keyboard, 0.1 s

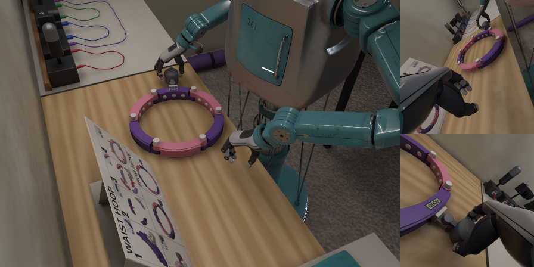R -112 860 1203, 1 100 -1, -99 0 -13, 59, tips 15 10 124, 21 84 125, 4 84 125. L 119 779 683, 0 100 0, 87 0 -50, 32, tips 15 -23 124, 22 -70 126, 4 -71 126. Base. Camera 897, 0 70 71, 100 0 0

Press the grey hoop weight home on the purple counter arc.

R> x7 thumb 0 3 0 index 0 -3 0 middle 0 -3 0
